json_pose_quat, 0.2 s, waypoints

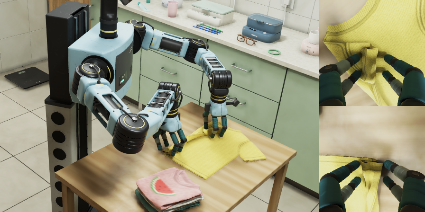R 340 -123 824, 11 -6 -99, -89 44 -12, 45, tips 19 -30 131, 19 30 131, -19 30 131, -19 -30 131. L 472 54 826, 0 0 -100, 55 -83 0, 44, tips 19 30 131, 19 -30 131, -19 -30 131, -19 30 131. Base. Camera 604 -1472 1766, -20 85 -49, 96 26 7
{"right": {"position": [0.340, -0.123, 0.824], "rotation": [0.030, -0.525, 0.849, -0.052], "gripper": 0.045, "thumb": [0.019, -0.030, 0.131], "index": [0.019, 0.030, 0.131], "middle": [-0.019, 0.030, 0.131], "ring": [-0.019, -0.030, 0.131]}, "left": {"position": [0.472, 0.054, 0.826], "rotation": [0.002, -0.957, -0.289, -0.001], "gripper": 0.044, "thumb": [0.019, 0.030, 0.131], "index": [0.019, -0.030, 0.131], "middle": [-0.019, -0.030, 0.131], "ring": [-0.019, 0.030, 0.131]}, "base": [0.000, 0.000, 0.000]}

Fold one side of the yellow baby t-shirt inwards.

{"right": {"position": [0.342, -0.125, 0.823], "rotation": [0.036, -0.524, 0.849, -0.062]}, "left": {"position": [0.474, 0.050, 0.825], "gripper": 0.045, "ring": [-0.019, 0.030, 0.132]}}
